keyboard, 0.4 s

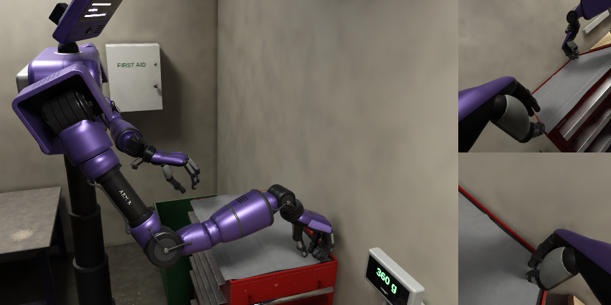R 344 962 1358, 5 100 1, 93 -5 37, 11, tips 26 64 217, 37 101 219, 7 101 219, -22 102 213, -48 106 191. L -200 890 1796, 41 91 2, -91 41 -4, 34, tips 26 -51 218, 37 -112 220, 7 -112 219, -22 -113 213, -48 -116 191. Camera 1049, 1 36 93, 100 -1 0

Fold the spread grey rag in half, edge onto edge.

R> a10 r33 s3 z10 thumb 0 -7 0 index 0 5 0 middle 0 5 0 ring 0 6 0 little 0 5 0 L> d5 f5 s2 i1 q1 z4 thumb 0 3 0 index 0 -3 0 middle 0 -3 0 ring 0 -3 0 little 0 -3 0
